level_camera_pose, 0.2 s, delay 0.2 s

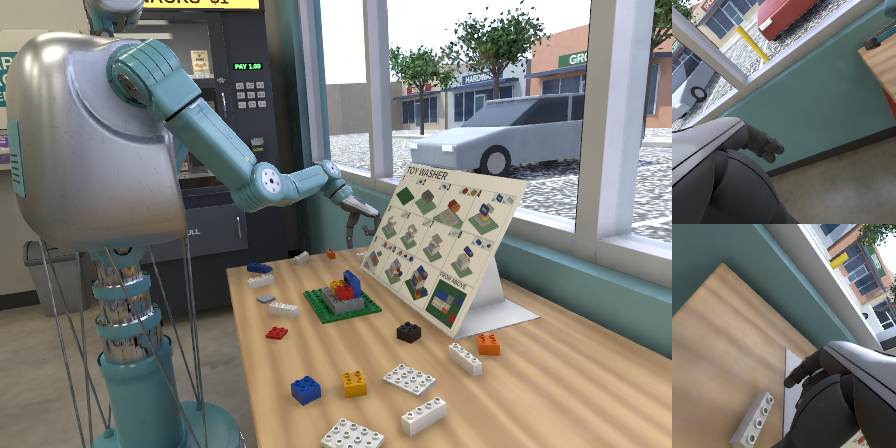R 65 335 1128, 0 98 -19, 100 -2 -9, 55, tips 15 -1 124, 15 94 125, 6 44 74. L -328 143 1307, 0 100 0, -73 0 -68, 96, tips 15 12 123, 21 -106 124, 4 -106 125. Base. Camera 385, -2 24 97, 100 7 0
R516584532500598481600498491055t500500500i500500500m500500500 L418536577500600500427500432096t500500500i500500500m500500500 B500500500

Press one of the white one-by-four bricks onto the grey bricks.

R517584532500598481600498490055t500499500i500501500
